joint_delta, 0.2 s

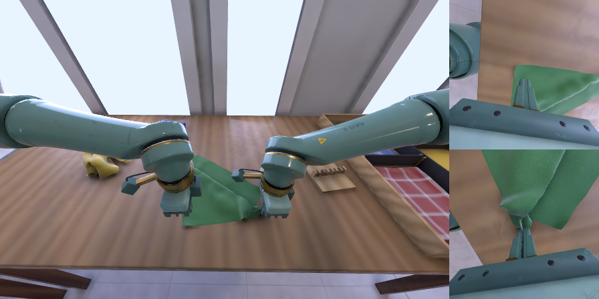R joints 126 30 -120 124 -108 76 -23, 430 -114 20, 0 0 -100, 100 0 0, 2. L joints 120 31 -104 126 -114 93 -22, 418 95 62, 2 0 -100, 100 3 2, 0. Torso joints 175. Base. Head 0 42. Camera 228 0 432, 74 0 -67, 0 -100 0

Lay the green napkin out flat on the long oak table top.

R500500500500499500501498 L498500501503501500502500 B500500500 E501500
